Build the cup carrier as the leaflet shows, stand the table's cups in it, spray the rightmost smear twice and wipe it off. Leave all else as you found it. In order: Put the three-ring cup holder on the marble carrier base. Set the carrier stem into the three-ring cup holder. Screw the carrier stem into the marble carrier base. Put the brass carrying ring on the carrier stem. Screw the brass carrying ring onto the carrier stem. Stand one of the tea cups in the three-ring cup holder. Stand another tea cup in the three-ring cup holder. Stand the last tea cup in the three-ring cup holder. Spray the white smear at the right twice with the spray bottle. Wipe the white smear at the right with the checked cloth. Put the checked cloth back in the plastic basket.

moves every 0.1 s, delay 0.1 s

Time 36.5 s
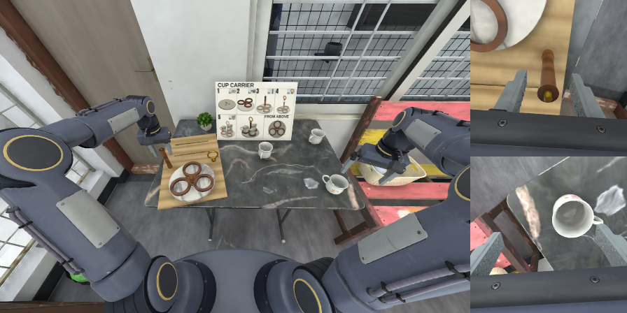C548 R614618329500600500409500541110e576536265 L422628365499600500402499482050e413550289 E500548

L500502499
hold
hold
L500499499501500500460
L500499499501500500460
L500499499500500500460
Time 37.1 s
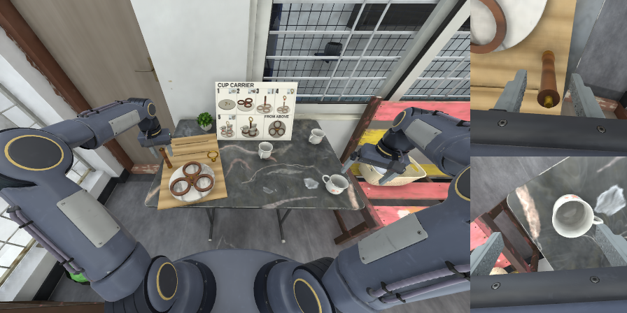C548 R614618329500600500409500541110e576536265 L422630365499600501402500482050e413550290 E500548

L500500499500500500460
L500500500500500500471
hold
L500497499
L500491499
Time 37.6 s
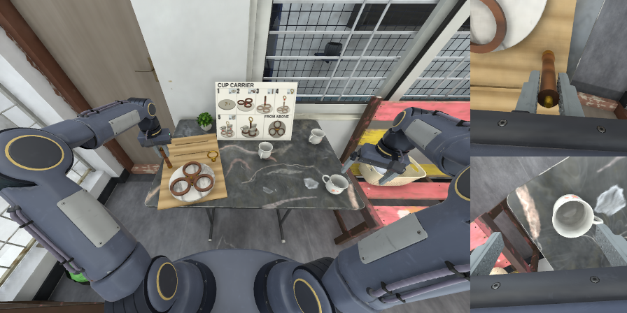C548 R614618329500600500409500541110e576536265 L422630365499600501402499482020e413550290 E500548

L501482498
L504472497
L509468494500499500500
L515468490500498500500
L521476486500495500500
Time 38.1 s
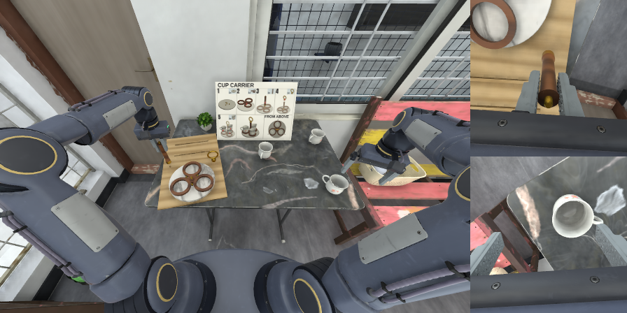C548 R614618329500600500409500541110e576536265 L424618364499600501402499481020e415548287 E500548

L526485484500491499500
L529492483500486499500
L528497483499483499500
L528499482499482500500
L528499482500482500500
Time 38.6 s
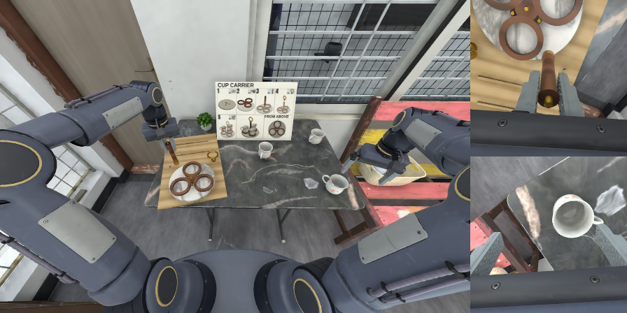C548 R614618329500600500409500541110e576536265 L438613356500600500408500461020e418543281 E500548

L527500482500485500500
L524503483500489499500
L520505486500493499500
L513504491
L507502495500499500500
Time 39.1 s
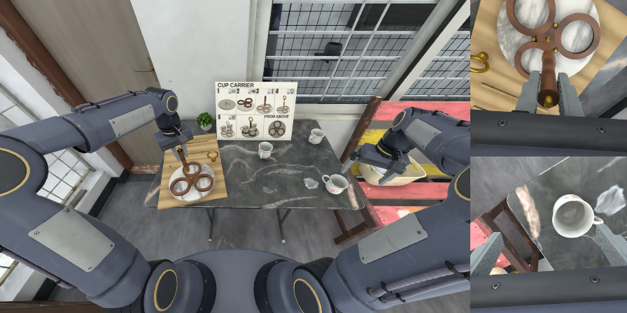C548 R614618329500600500409500541110e576536265 L450614349500600501418500443020e421540277 E500548

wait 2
L500499499
hold
L500500498
L501502497
L501504497
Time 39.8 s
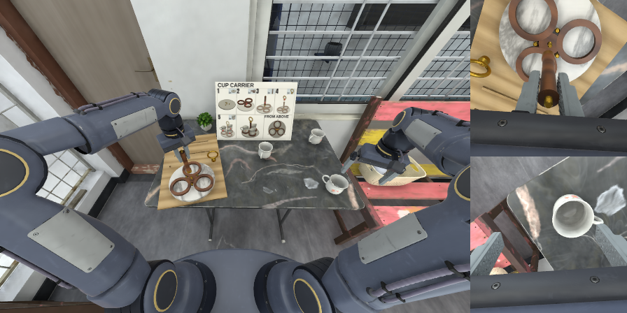C548 R614618329500600500409500541110e576536265 L451615348500600500418500442020e422540277 E500548

L502504496
L502504496
L502503495
L502504496
L502504496
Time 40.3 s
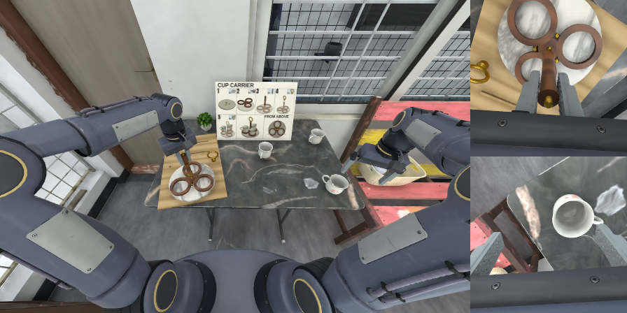C548 R614618329500600500409500541110e576536265 L452617346500600500418500442020e422540276 E500548

L501504497
L501503497
L500504498
L500504499
L499504499
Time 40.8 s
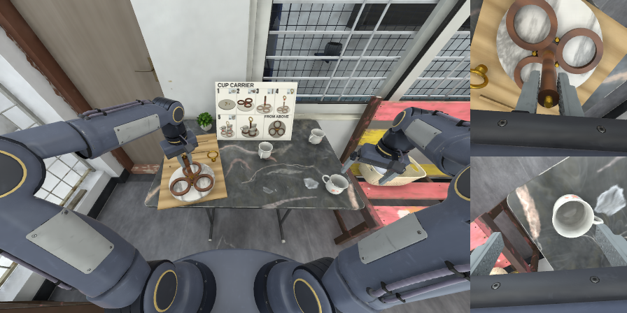C548 R614618330500600500409500541110e576536265 L453620345500600500418500442020e422540276 E500548

L499503499
L499503498
L500503499
L500499499
hold
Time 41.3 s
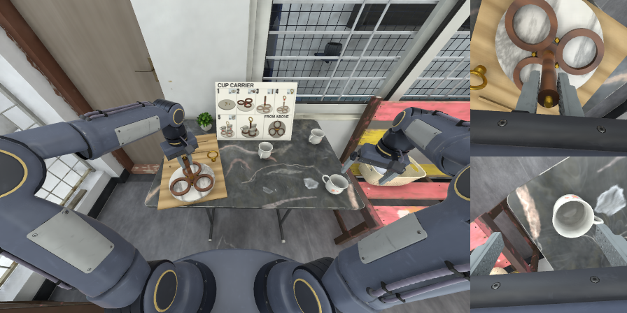C548 R613618330500600500409500541110e576536265 L453621345500600501418500442020e422540276 E500548

hold
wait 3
L499499499
L498499499
L498498499
L498499499
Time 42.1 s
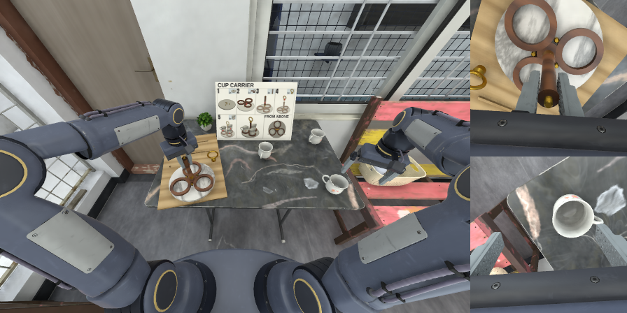C548 R614618329500600500409500541110e576536265 L453621345500600500418500442020e422540276 E500548

L499501499
L499503499
L499504499
L499503499
L499502499
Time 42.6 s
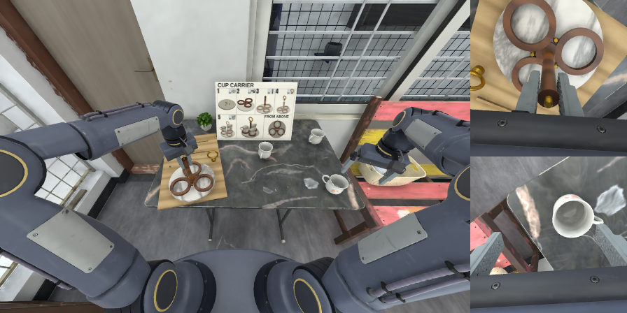C548 R614618329500600500409500541110e576536265 L452622345500600501418500442020e421540276 E500548

L499502499
L499503499
L500499499
L500499499
hold
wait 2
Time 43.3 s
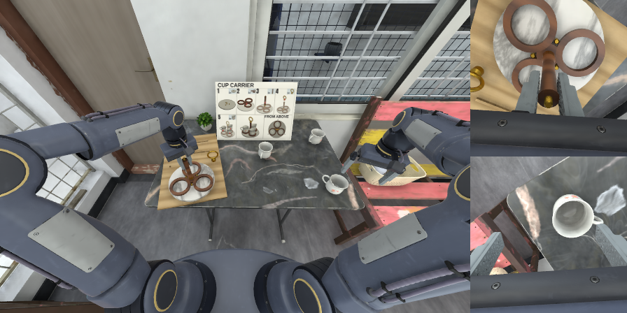C548 R614618329500600500409500541110e576536265 L452622345500600500418500442020e421540276 E500548

hold
L499499499500523500500
L499499499500547500500
L499500499500559500500
L500500499500560500500
L500500499500559500500
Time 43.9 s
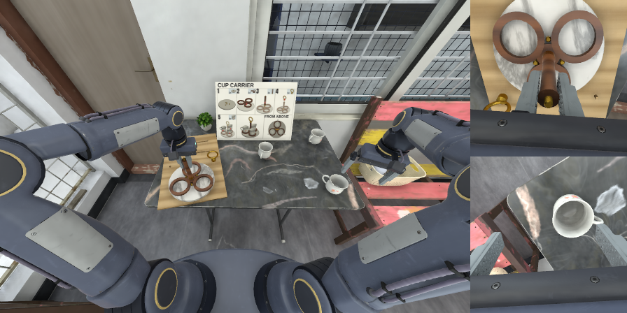C548 R614618329500600500409500541110e576536265 L452623345500600500400500501020e420541277 E500548

L500500499500560500500
L500500499500561500500
L500500499500559500500
L500500499500560500500
L500500499500560500500e491506504
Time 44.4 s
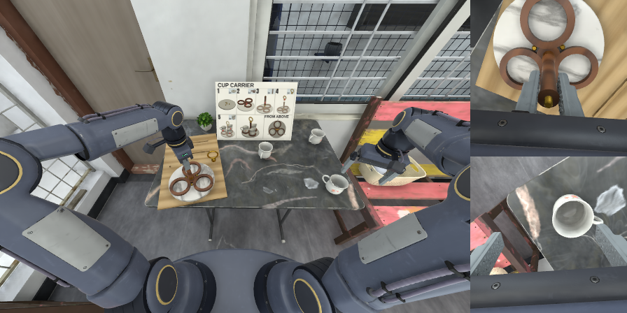C548 R614618329500600500409500541110e576536265 L452623345500600500452500588020e417542278 E500548

L500500499501560500500e490506504
L500500498501560500500
L501500498501561501500
L501500498500559501500
L501500498500560500500
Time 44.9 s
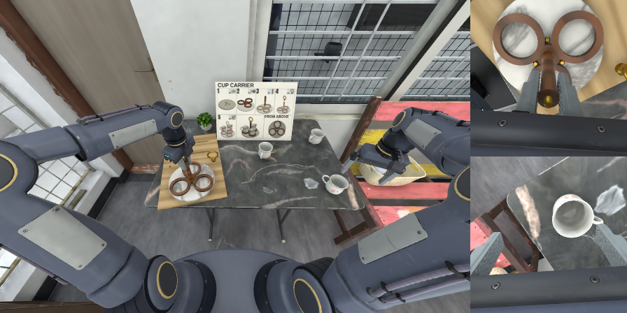C548 R614619329500600500409500541110e576536265 L452623345500600500553500585020e413545279 E500548

L500500498500556500515
L500500498500537500513
L500500498500516500500
hold
hold
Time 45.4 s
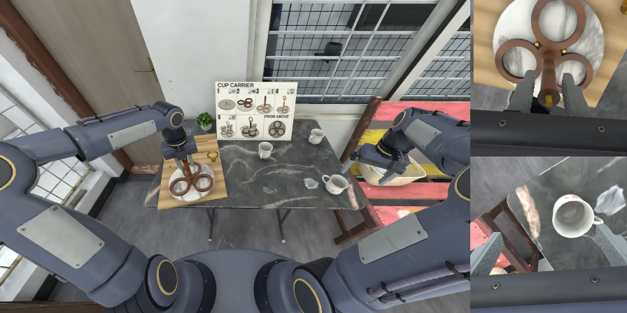C548 R614619329500600500409500541110e576536265 L452623345500600500594500535033e411547281 E500548

hold
L500499499500496500500
L500499499500477500500
L500499499500456500500
L500499499501444500500
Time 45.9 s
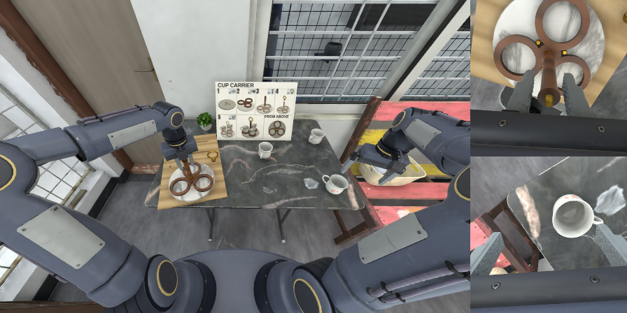C548 R614619329500600500409500541110e576536265 L452623345500600500585500553033e411547280 E500548

L500499499501442500500e506496497
L500500499500443500500
L499500499500443499500
L500499499500443499500
L500499499500444500500
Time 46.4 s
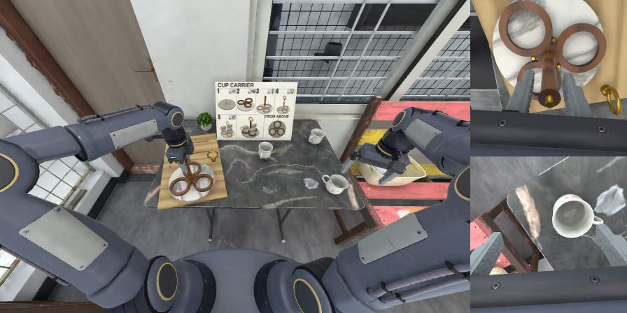C548 R614618329500600500409500541110e576536265 L452623345500600501499499600033e415544279 E500548

L500499500500443500500
L500499499500443500500
L499499499500442499500
L499499499500442500500
L499500499500442500500
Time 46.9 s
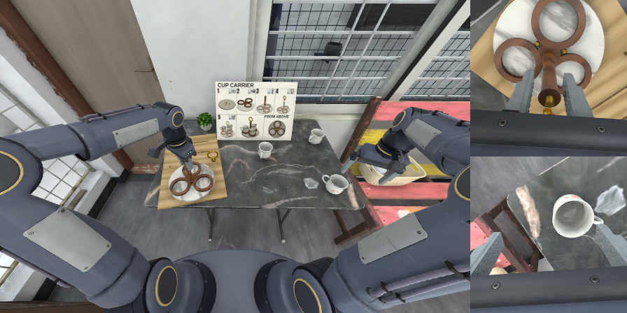C548 R614618330500600500409500541110e576536265 L452623345500600501415500553033e418542277 E500548

L500500499500442500500
L500500499500442499500
L500499499500444499500
L499499499500443500500
L499499499500443500500e502499500
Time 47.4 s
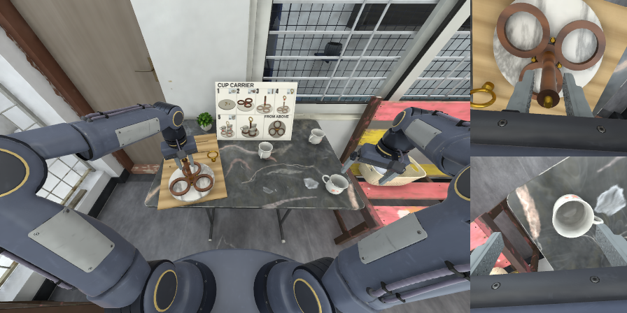C548 R614618330500600500409500541110e576536265 L452623345500600500410500456033e422540276 E500548

L500499500500442500500
L500500499500442499500
L500500499500443499500
L499499499500446500500
L500499499500466500500
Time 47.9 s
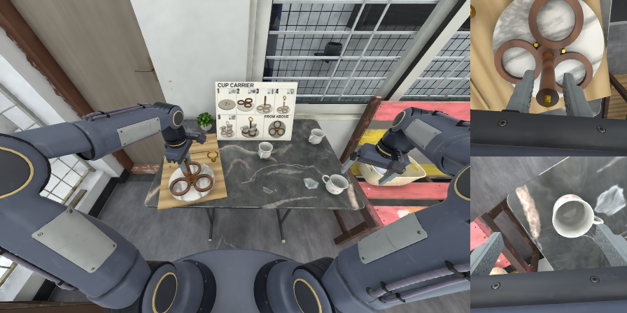C548 R614619330500600500409500541110e576536265 L452623345500600500490500400033e424539276 E500548

L500500499500486500500
hold
hold
L500499499501500500467
hold
L500499499500500500500
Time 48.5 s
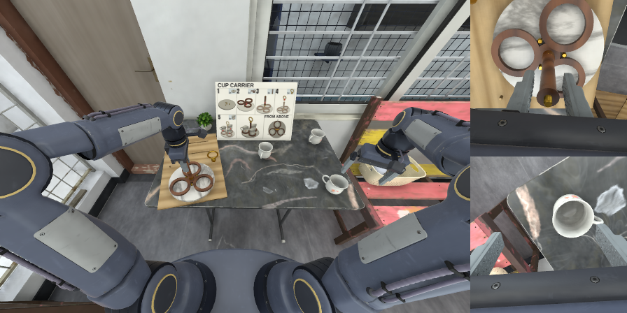C548 R614619329500600500409500541110e576536265 L452623345500600500511500401033e424539276 E500548

hold
hold
hold
L500500499500504500500
L499500499500523500500
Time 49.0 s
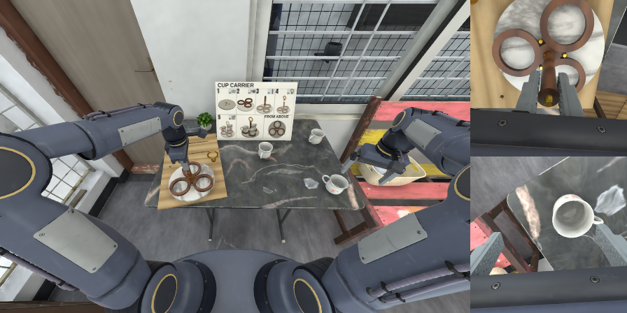C548 R614619329500600500409500541110e576536265 L452623345500600500511500401020e424539276 E500548

L499500498500543500500
L499500498500554500500
L499500498500557500500
L499500499500558500500
L499500499500558500500
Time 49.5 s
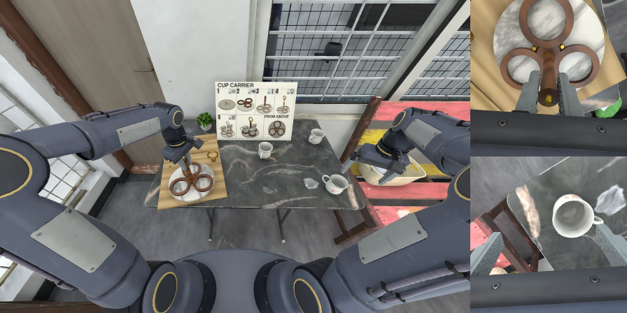C548 R613619329500600500409500541110e576536265 L452623345500600500445500416020e423540276 E500548

L500500499501557501500
L500500499501557501500
L499500499500558500500e492505503
L499500499500558500500e491505504
L499500499500557500500
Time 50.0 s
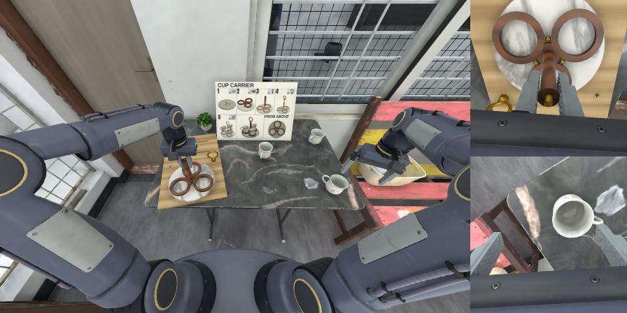C548 R614619329500600500409500541110e576536265 L452623345500600500400500504020e420541277 E500548

L500500499500557501500
L500500499500558501500
L500500499500558500500
L500500499501558500500
L500500499501558500500
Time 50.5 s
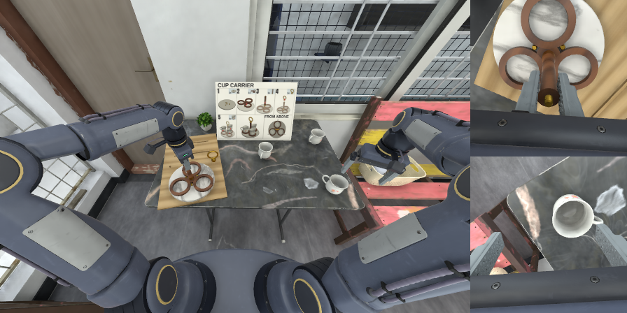C548 R614619329500600500409500541110e576536265 L452623345500600500450500586020e417543278 E500548

L500500499500557500500
L500500499500557500500
L500500499501557500500e490507503
L500501499501558500500
L500501499501558500500
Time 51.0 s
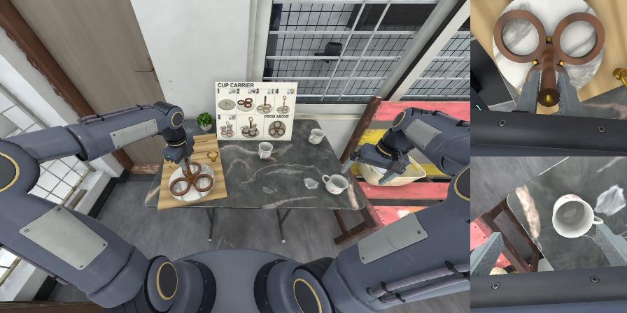C548 R614619329500600500409500541110e576536265 L452623345500600500546500589020e413545279 E500548

L500501499500554500514
L500501499500535500513
L499501499500514500500
hold
hold
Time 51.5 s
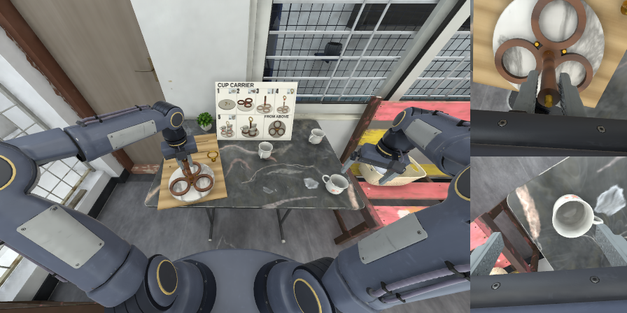C548 R614618330500600500409500541110e576536265 L452623345500600500593500536031e410547281 E500548

L500499499
L500499499501496500500
L500499499501477500500
L500499498500457500500
L500499499500445499500
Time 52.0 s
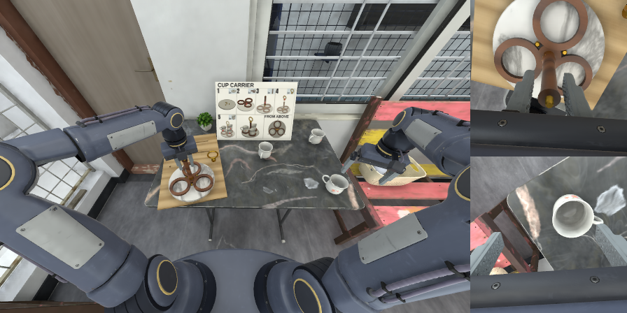C548 R614618329500600500409500541110e576536265 L452623345500600501589500546033e411547280 E500548

L499499499500442499500
L499499499500442500500
L500499499500442500500
L500499500500442500500
L500499499500443500500
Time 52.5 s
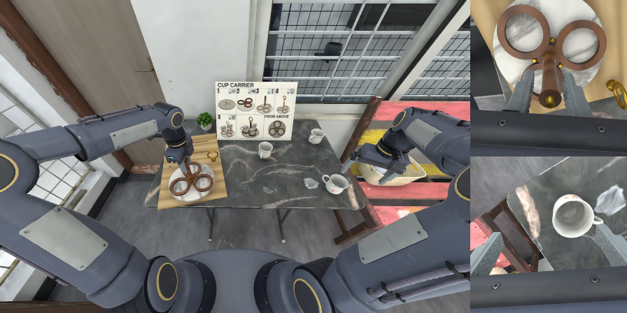C548 R614618329500600500409500541110e576536265 L452623345500600500510500600033e415544278 E500548

L500500499500443500500
L500500499500442499500e503498500
L500500499500442499500
L500500499500443500500
L501499499500443500500
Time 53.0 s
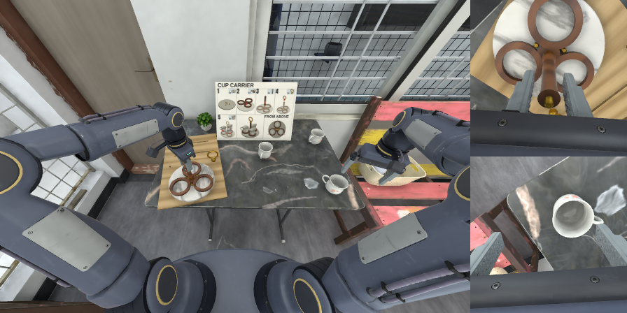C548 R614619330500600500409500541110e576536265 L452623345500600500420500560033e418542278 E500548

L500499499500443500500
L499499500500442499500
L499499500500442499500
L500499499500442500500
L499499498500442500500
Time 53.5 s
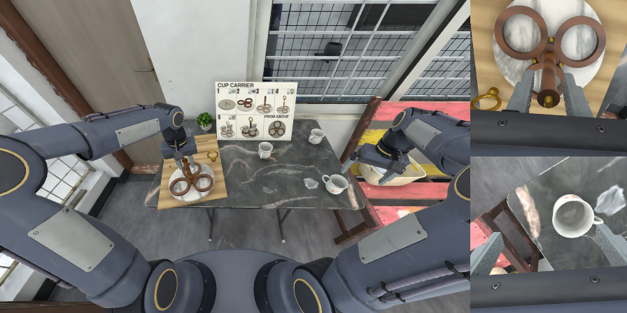C548 R614619329500600500409500541110e576536265 L452623345501600500406501465033e421541277 E500548

L500499499500443500500
L500499499500443500500
L500500499500443500500
L499500499500447500500
L500500499501465500500
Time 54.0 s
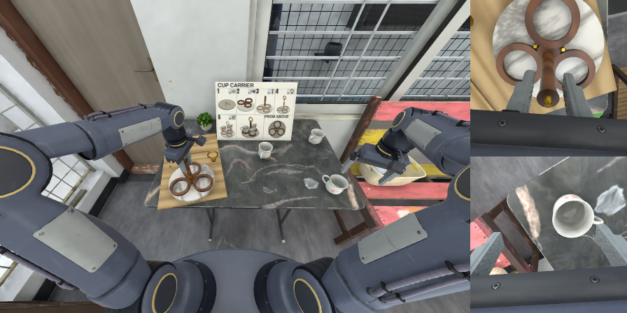C548 R614619329500600500409500541110e576536265 L452623345500600500480500402033e424539276 E500548

L500500499501485500500
hold
hold
L499499499500500500467
hold
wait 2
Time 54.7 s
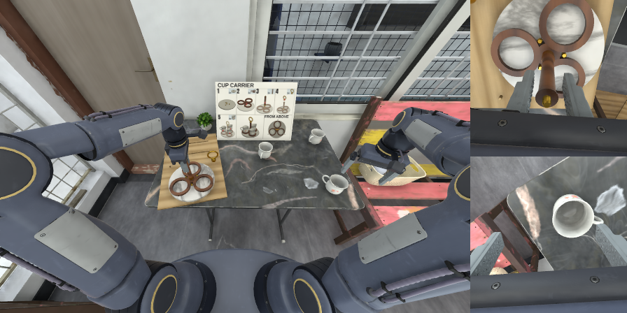C548 R614619330500600500409500541110e576536265 L452623345500600501512501401033e425539275 E500548

hold
hold
L500500499500504500500
L500500499500523500500
L500500499500543500500e493504503
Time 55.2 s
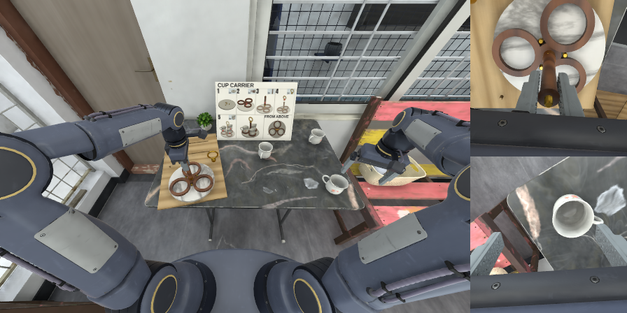C548 R614619329500600500409500541110e576536265 L452623345500600501510501400020e425539275 E500548

L500500499500554500500
L500500499500557500500
L499500499500557500500
L499500499500558500500
L499500499500557501500
